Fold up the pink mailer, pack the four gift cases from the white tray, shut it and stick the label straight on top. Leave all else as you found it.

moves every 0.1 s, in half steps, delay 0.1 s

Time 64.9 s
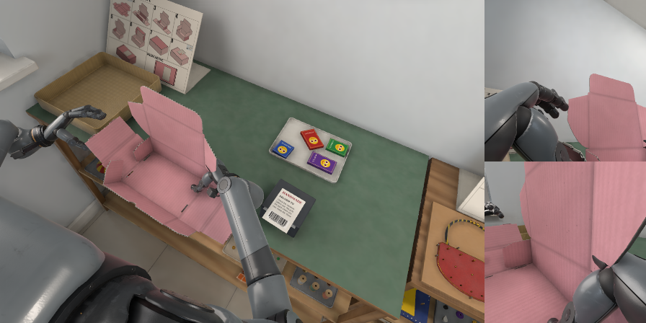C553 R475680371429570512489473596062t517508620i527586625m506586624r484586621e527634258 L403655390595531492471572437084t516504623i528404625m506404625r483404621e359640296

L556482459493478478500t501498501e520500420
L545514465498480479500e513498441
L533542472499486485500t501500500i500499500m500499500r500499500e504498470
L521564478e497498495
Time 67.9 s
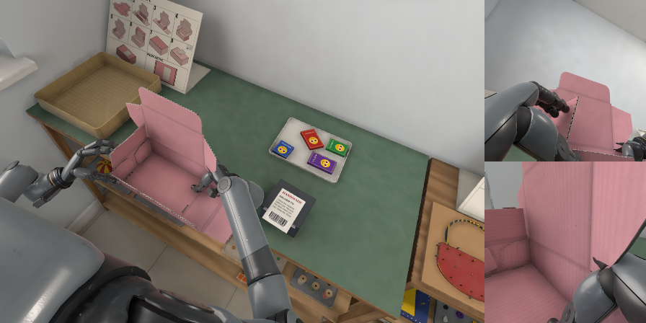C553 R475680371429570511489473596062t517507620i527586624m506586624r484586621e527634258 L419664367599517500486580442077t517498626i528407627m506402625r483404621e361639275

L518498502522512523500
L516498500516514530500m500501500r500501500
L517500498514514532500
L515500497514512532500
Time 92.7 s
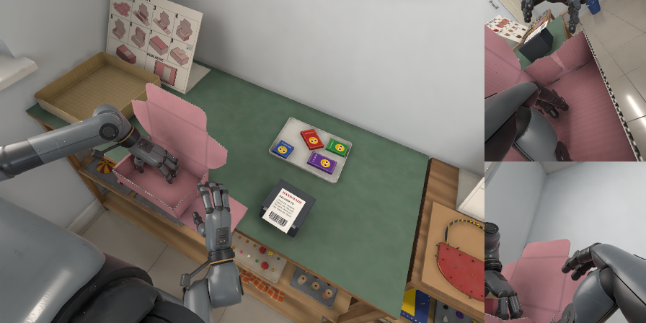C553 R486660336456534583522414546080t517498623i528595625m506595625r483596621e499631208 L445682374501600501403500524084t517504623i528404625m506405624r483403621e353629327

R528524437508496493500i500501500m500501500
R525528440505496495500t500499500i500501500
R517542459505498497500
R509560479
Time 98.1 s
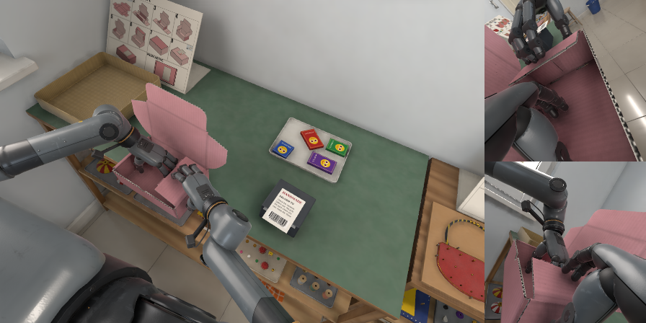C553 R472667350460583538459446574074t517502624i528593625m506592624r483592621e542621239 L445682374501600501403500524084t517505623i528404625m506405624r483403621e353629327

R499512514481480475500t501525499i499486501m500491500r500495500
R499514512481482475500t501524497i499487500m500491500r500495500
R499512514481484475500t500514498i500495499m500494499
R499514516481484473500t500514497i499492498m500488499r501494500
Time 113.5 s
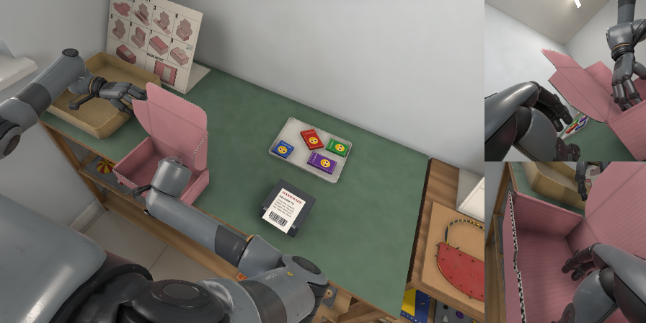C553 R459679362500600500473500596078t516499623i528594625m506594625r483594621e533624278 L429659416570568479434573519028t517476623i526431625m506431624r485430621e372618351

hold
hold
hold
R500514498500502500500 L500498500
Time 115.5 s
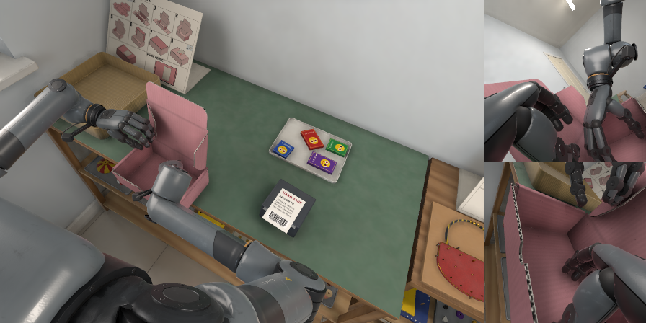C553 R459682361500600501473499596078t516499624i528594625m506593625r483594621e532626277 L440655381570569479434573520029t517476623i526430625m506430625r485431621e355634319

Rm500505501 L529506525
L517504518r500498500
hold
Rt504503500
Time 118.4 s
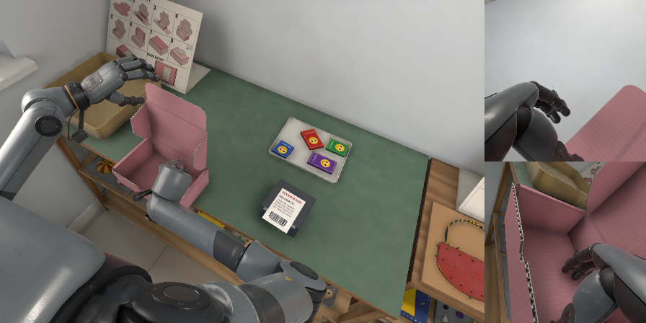C553 R459682361500600501473499596078t518500623i528594625m506594625r483594621e533626277 L451614390562556555450582472062t517492624i527414625m506414625r484414621e365642289

R502512500 L550534486500490482500t500511500i501490500m500490500r499490500e539500462
L528522494498494489500t500515499i501488500m500485500r499488499e523498480
Lt500514498i501489499m500486500r499489500e508500493
Rt499500500i500499500m500503500 Li501493499r499492500
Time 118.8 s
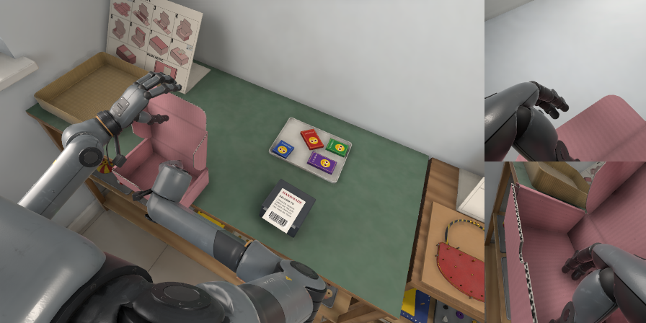C553 R459682361500600501474499596078t518500624i528594625m506595625r483594621e532626277 L463620387565545561467589469090t516507623i528401625m506400625r483401621e376643279

Rt499504500i500497500m500499500 Li501495499r499494500
Rt499508501i500494501m500497500
Rt500510501i500494501m500496500
Rt500509500i500497500 L502502502r500499500
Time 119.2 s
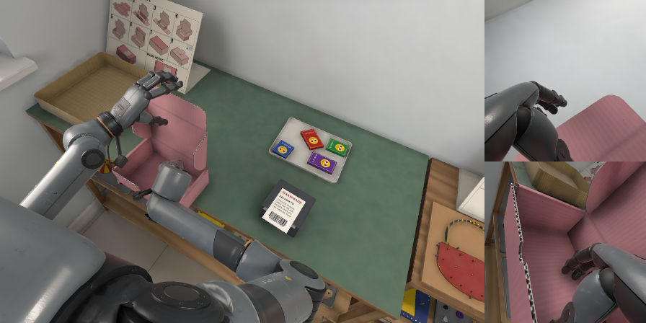C553 R459682361500600501474499597076t517500624i527590625m506595624r483594621e532626277 L463620387565545561467589469096t516512622i529394624m506394625r482394621e376643279

Rt500507500m500497500 L501504504
Rt500505500i500501500
Rt500503500i500502500
Rt500502500i500503500m500499500
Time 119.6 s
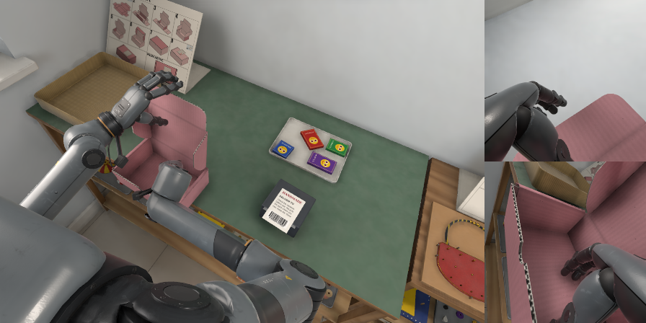C553 R459682361499600500474500596073t517502624i527589625m506594624r483594621e532626277 L463621387565545561467589469096t516513622i529394624m506394625r482393621e376643279

Rt500501500
Rt499500500i500503500 L504506509t500496501i500504501m500505500r500505500
Rm500500501 L511518523500498500500
Rt500499500i500502500 L514526528t500491502i499507501m500509500r501509500
L509526523502498498500t500492501i499506500m500505500r500505500
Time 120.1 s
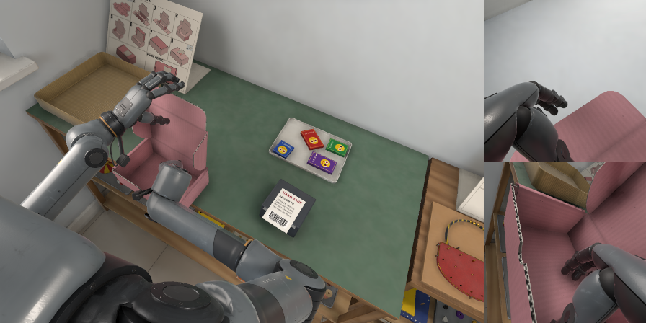C553 R459682361500600500474500597074t517502624i528591625m506594624r483594621e532626277 L464622389565545561467589469096t517510623i529398625m506397625r482397621e377644281

L505524515503500497500t500488501i499510500m500508500r501508500
L504524511503500497500t500489500i499511500m500511500r501511500
L505528513505500495500t500490500i499512500m500512500r501511500
Ri500501500 L509536516506500493500t500490500i500500501m500512500r501511500
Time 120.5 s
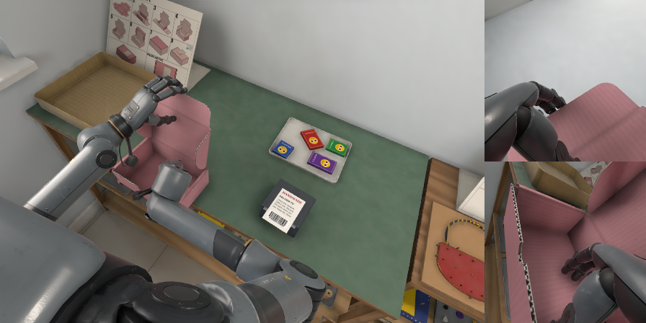C553 R459682361500600501474499597075t517501624i528593625m506593624r483594621e532626277 L465627393566542563470591471074t517498624i528406624m506410625r484410621e374644286

L510548519508500492500t500489500i500501501m500512500r501512500
L510558521510500490500t501489500m500500499r500499500
L504568517508500492500t501490500i500503501
L496562509503500495500t501492499i499510502m500504499r500501500
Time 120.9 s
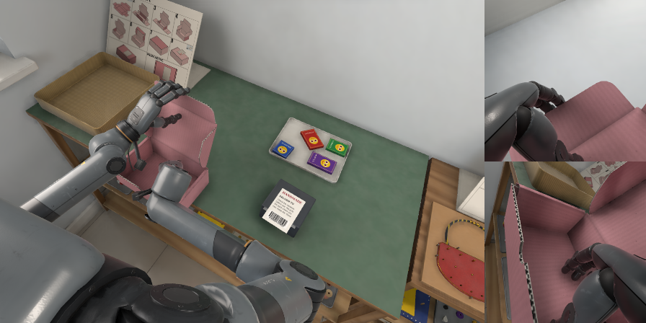C553 R459682361500600501474499597075t517502624i528593625m506594625r483594621e532626277 L467632396568533566476594478064t517488624i528401624m506414625r484413621e370643293

L489542504t501485498i499516502m500508500e476492517
Rt500499500 L484526500495500503500t502476494i498523502m500511499r500505500
L478518497492500507500t501486497i499515501m500508499
L477514493490500508500t499519502i499507499m500499501r500503500
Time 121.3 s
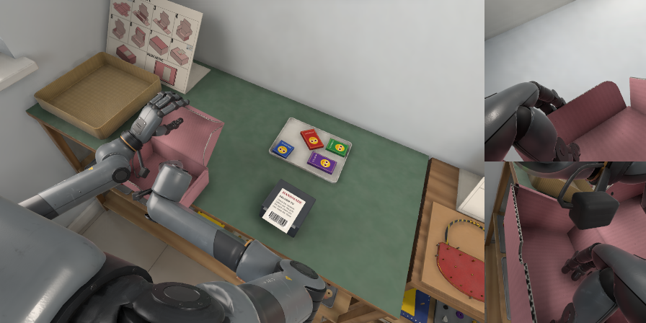C553 R459682361500600501474499596075t517501624i528593625m506593624r483594621e532626277 L465641397568532566477595478033t518466620i527415626m506419624r484415621e364642296

L475512484487500512500t498529504i500499498m500493501r500498500
L472516471484500517500i500497498m500492500r500497500
L472522467481500520500t499509500i500503499m500499500r500499500
L477526474479500522500t500505500i500503500m500499500r500498500
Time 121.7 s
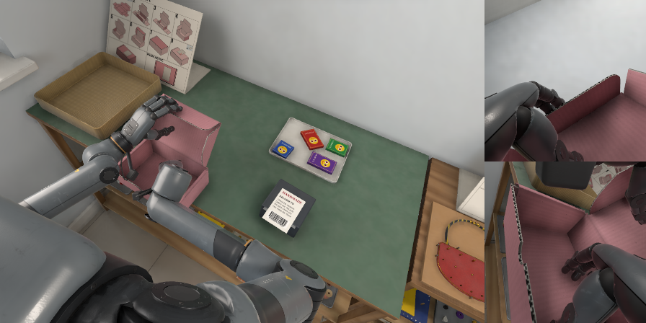C553 R459682361499600501474499596075t517501624i528593625m506593624r483594621e532626277 L460643393565542563469591471062t517490624i527411624m506412625r484414621e363641289

L486528489479500520500t500502500i500505500m500502500r500501500
L499528504482500517500r500501500
L498510500484500515500m500506500r500503500
L486474479487500513500i500502501m500507500
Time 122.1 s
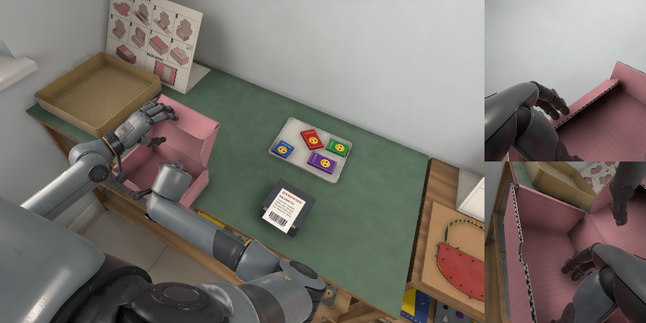C553 R459682361500600501474499596075t517501624i528593625m506593624r483594621e532626277 L457647389558559556457581460067t517494624i527413624m506407625r484411621e367642280

L479440467487500513500t500498500i500504501m500501500r500501500e516496463
L482420469484500517500t500493500i500505501r500501500e504500493
L491410484482500517500m500498500e489506539
L498402498482502517500t500494500i500504500m500501500e479510586
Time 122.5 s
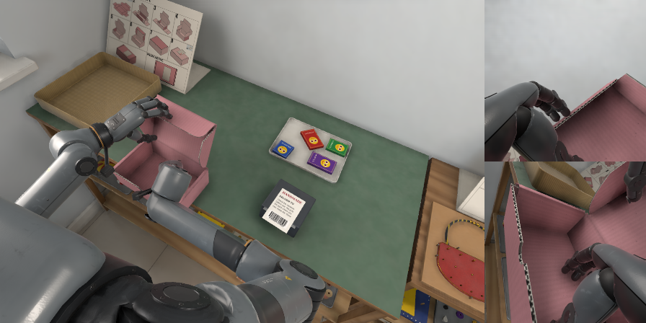C553 R459682361500600501474499596075t517501624i528593625m506593624r483594621e532626277 L453637383551570550449571452061t517492624i527417625m506410625r484413621e371641275

L501422504487500513500t500494500i500502500m500504500r500501500e480506592
L499464504t500503500i500496500m500506500r500502500
L500492500t500505500
hold
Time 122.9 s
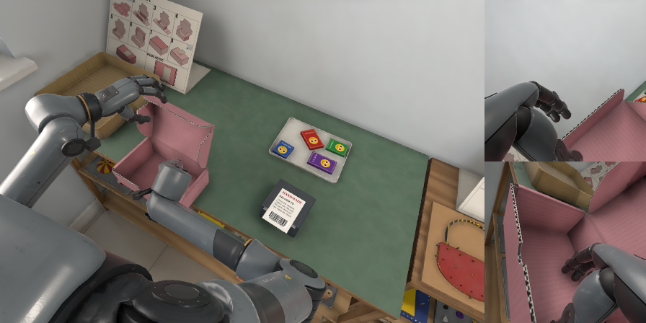C553 R459682361500600501474499596076t517500624i528593625m506592624r483594621e532626277 L452622383544579543443561445052t517485624i527420625m506413625r484414621e367643290

L502500500r500501500
R495510505 L499502506
R481504520498498500500 L489500512
R477500538498496500500 L482500515
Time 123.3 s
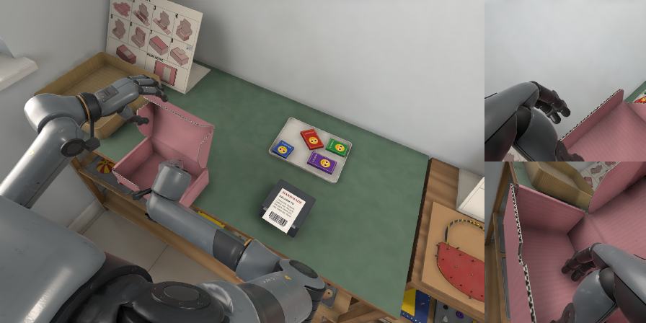C553 R459682362500600501474499597076t517500624i528593625m506592624r483594621e532626277 L452621383544579543443562445058t517490624i527416625m506416625r484415621e367643290

R490500553e484490544 L482502517
R509502559t500499500m500503500e491484541 L482502517
R527502563e494482536 L482500517
R537502563m500502500e497482532 L484500515
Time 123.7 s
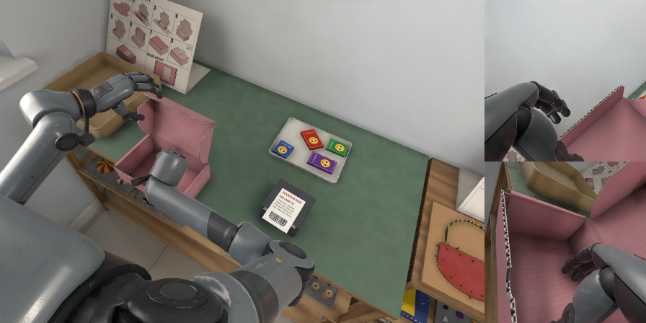C553 R457682372500600500472500596077t517500624i528593625m506593625r483593621e528624286 L448621386545579543444562445058t517490624i527416625m506416625r484416621e364642292

R541502566r500501500e497480532 L484502515
R539502566e495480534 L482502515
R537502565e490480535 L480500516
R535502563m500499500r500501500e488480534 L482500515
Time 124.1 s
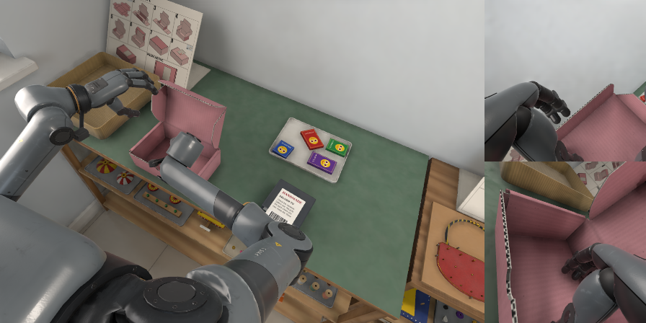C553 R465682386500600500472500596079t517499624i528593625m506595624r483594621e527620294 L444621389544579543443562445058t517490624i527416625m506416625r484416621e361641294

R539502564e486478536 L484500515
R539502564r500502500e482478537 L484502515
R537502565e477476538 L482502517
R520488537m500500501e491482523 L485510511502502498500
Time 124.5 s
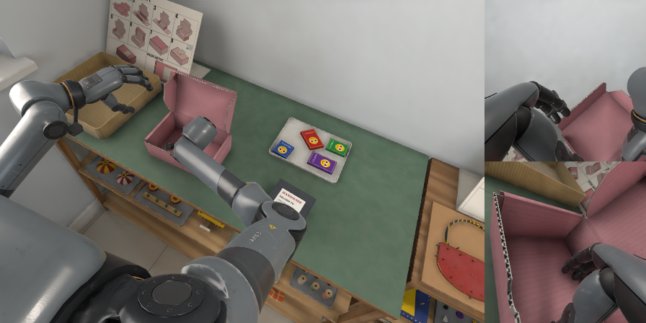C553 R473682401500600500472500596078t517499624i528593625m506594624r483594621e524615301 L440621392545579543444562445058t517490624i527416625m506416625r484416621e357640295

R496466491m500500501e518492494 L491522504509504498500
R481438463r500500499e535492479 L496534499513506495500t500498500i500501500m500501500r500501500
R485418458r500499500e541484480 L499540496516508493500t500494500i500503500m500502500
R491416467e537476488 L499546496516510493500t500499500i500500499m500501500r500503500
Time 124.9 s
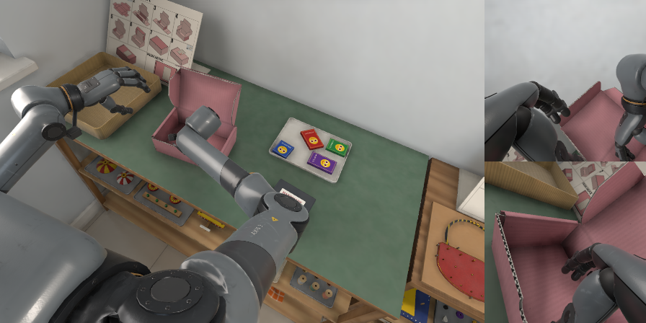C553 R473675402500600500472500596078t517499624i528593625m506594625r483595621e526612302 L438626394547575546443566451058t517490624i527416625m506416625r484416621e353638293

R495426476 L498556500516514491500t501493499i500504499m500503499r500502500
R502442480498504500500t500502501i500501500r500499500 L496560501516518491500t500499500i500502500m500503500r500502500
R518456475496510499500t500507501i500498500m500499500 L496560499514522491500t500496500i500503501m500502500r500503500
R539464463494518499500t500501500i500501500m500500499r500499500 L498556498514524493500t501487499i499508500m500505500r501506500
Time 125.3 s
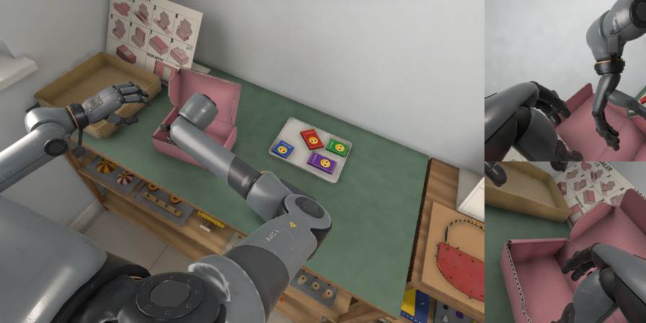C553 R473659395500600500473500596078t517499624i528594625m506594625r483594621e533608300 L439637394557566549443574466049t517484623i527419624m506419624r484418621e340629294

R559462454494526501500t500506500i500497500m500498499r500499500 L498548498513524499500t500497500i500505500r500504500
R582464444491534502500t500498499i500499500m500498500r500498500 L497540497511526505500t500498500i500505500m500505500r500505500
R600466438487538501500t500503500i500498500e554476440 L498530498509528506500i500501500m500502500r500504500
R613472435485538501500t500509500i500495500m500496500r500498500e553470434 L498522498507528508500t500491498i500505499m500502499r500506500
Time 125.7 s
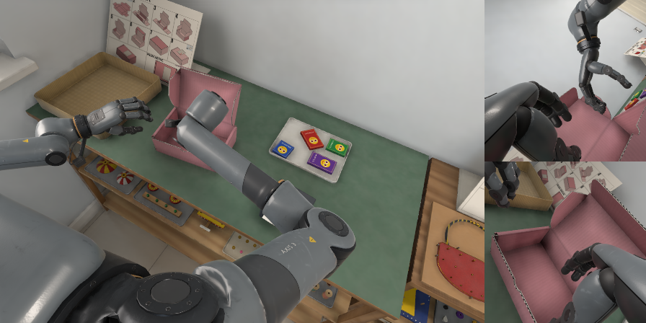C553 R485651386499600496492504600071t517504624i528592625m506592624r483593621e542606291 L438648393566561544439578485038t517479623i526425625m506424624r485423621e326605319

R617480436487536501500t500501500i500501500m500499500e549470427 L501518496504528509500t500499500i500502500m500502500r500502500
R621488434487536501500t500503500i500499500m500498500e544468422 L501516496504530511500t500498500i500504500m500504500r500504500
R624494437489534502500t500494499i500501499m500501500r500499500e538466420 L503514497504530511500m500504501
R626498440491534502500t500496499m500499500r500499500e532462421 L502512498502530511500t500498500i500504500m500504500r500504500
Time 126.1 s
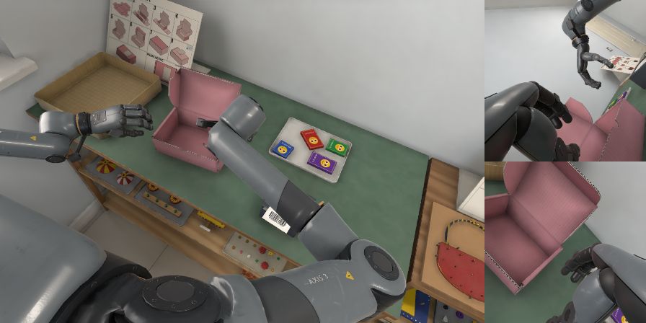C553 R513645370495599487523514596066t517508624i528590625m506590624r483591621e556597270 L438653392570564531432573504031t517476623i526430624m506427624r485429621e329593336

R626500440491534502500m500500501 L502510498502530511500t500499500i500501500m500501500
R624500439493532503500t500499500i500499500m500499500r500499500 L502508498502530511500t501489498i500506499m500503499r500503500
R626500438493532503500 L502510498500530510500t500500501i500501500m500502500
R624498439493532503500t500501500r500499500 L504508499500530508500t499498500i500503500m500504500r500503500
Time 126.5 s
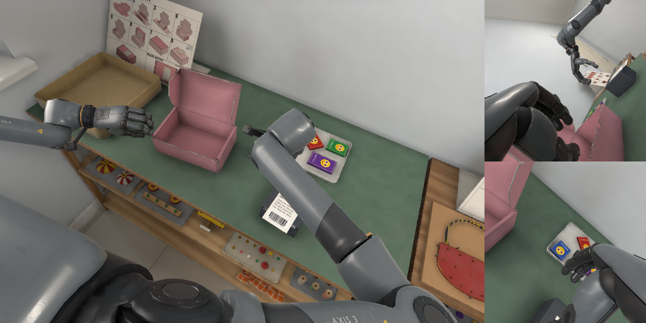C553 R537645358490598484543519588070t517504623i528590624m506590625r484590621e560591257 L438655392570569518429567519025t517473623i525433624m506430624r486432621e333589342

R624498437496532501500 L504508501500530508500t499501501m500504501
R622500437498532502500t500501500i500499500r500499500e501444447 L502508500500530510500t500498500i500503500m500504500r500503500
R624500437496532501500e499448459 L502506500500530510500t501493498i500503499m500501499
R620498440496530501500m500499500r500499500e497458469 L502506500500530510500t502484495i499508498m500504498r500503500
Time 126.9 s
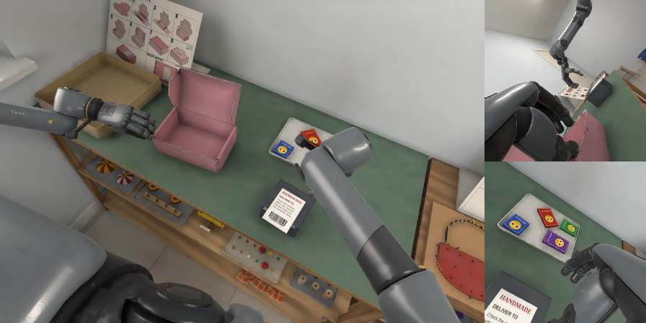C553 R564645345484597484563523575068t517505623i527589624m506589625r484589621e561579243 L439657391567574503430562535019t517471623i525436624m506435625r486435621e340588350

R611500442496528501500 L502508500500530508500t500500501i500500501m500501500
R595500449496524501500 L503506503498530508500t500497500i500502500m500502500r500503500
R576500459498518500500 L503506503498530510500t499508502i500498501m500500501
R550498476498512500500 L502506500500522508500t500499500i500501500r500501500
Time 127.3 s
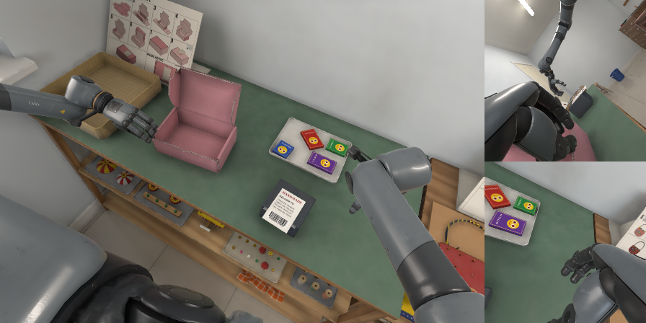C553 R589645333479597485577526559067t517505623i527588624m506588625r484589621e560572238 L439658391561578487436558550010t518465622i525439624m506437624r486438621e349589356

R521500488 L502502500500510502500t501488496i499507498m500503499
L500500500500504500500t500502501i500499500m500500501
Lt500494498i500504499m500503499
Lt499507503i500497502m500500501
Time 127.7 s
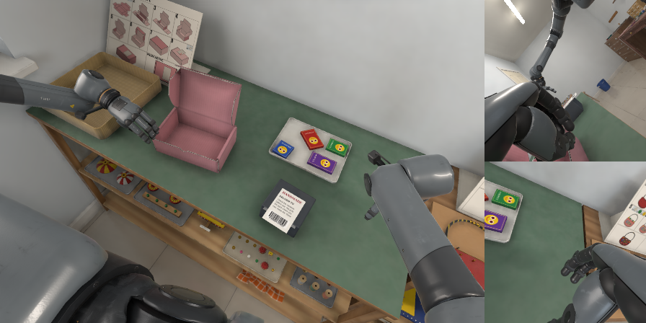C553 R595645330478596485580526555067t517505623i527588624m506588625r484589621e560571238 L439659391557580481440556557002t518459621i524443623m506439624r486440621e354590359

Lt500499500i500501500m500501500
Lt501492497i500504498m500503499
L503498497t500503501i500498500m500501500
Lt499506502
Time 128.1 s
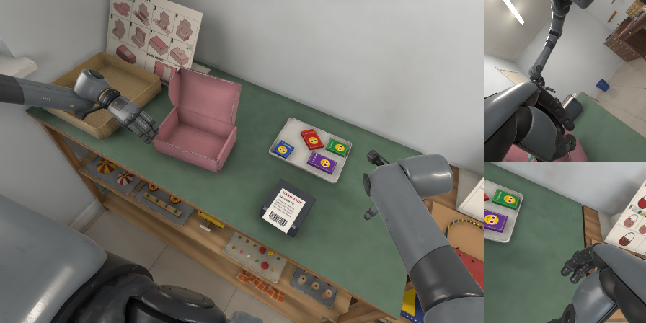C553 R595645330478596485580526555067t517505623i527588624m506588625r484589621e560571238 L440659391557580481440556557000t518458621i524444623m506441624r486440621e354590359

hold
hold
B501500501
B509500511
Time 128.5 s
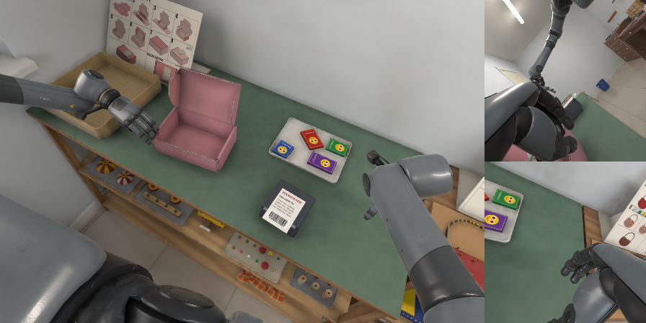C553 R595645330478596485580526555067t517505623i527588624m506588625r484589621e560572238 L440659390557580481440556557010t517466624i525440624m506440624r486440621e354589359

B523501528
R500502508 L499504506 B537502546
R500504518 L497508514498498500500 B544502555
R499504516 B544502553
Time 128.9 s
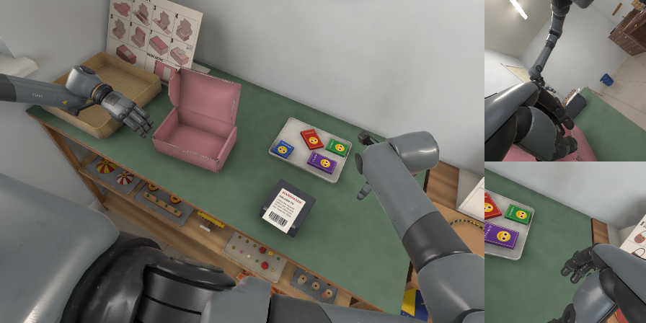C553 R592644349479597485575526561067t517505623i527588624m506588625r484589621e565571256 L433658398558580486435555553010t517466624i525440624m506440624r486440621e349589361

B537502544
R498494489 B523501527
R500492484 L501492486
R502494480
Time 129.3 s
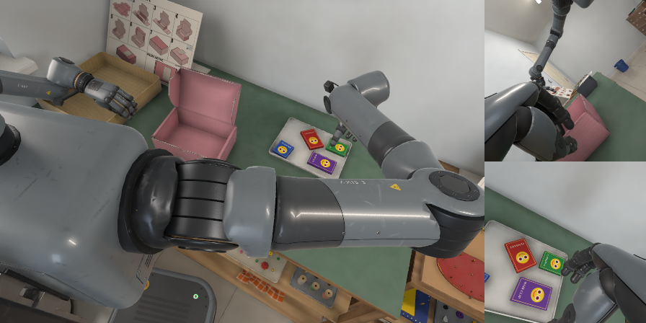C553 R582646390482596480566527570067t517505623i527588624m506588625r484589621e568572290 L418660415560580493429557542010t517466624i525440624m506440624r486440621e340589364

L503492488
hold
hold
hold
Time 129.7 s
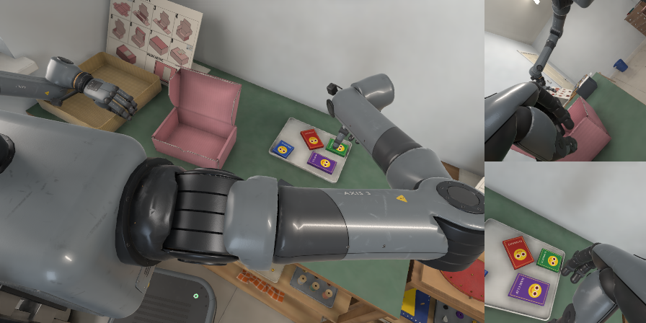C553 R584645385482597482567526570067t517505623i527588624m506588625r484589621e568571289 L419658412559580494429556543010t517466624i525440624m506440624r486440621e341589365

hold
hold
hold
hold
